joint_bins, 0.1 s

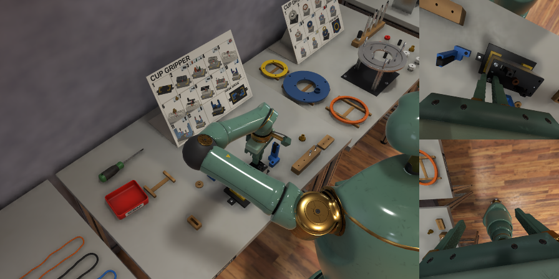R joints 141 84 -111 131 -119 130 -129, 330 -360 233, -1 0 -100, -77 -64 0, 110. L joints 117 49 -118 116 -110 86 -103, 439 226 98, 0 0 -100, -62 78 0, 13. Torso joints 305. Base. Camera -325 598 1184, 62 -17 -76, -26 -97 0

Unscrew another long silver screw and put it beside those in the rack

128 128 128 128 128 128 128 255 129 128 127 128 129 127 106 31 128 128 128 128
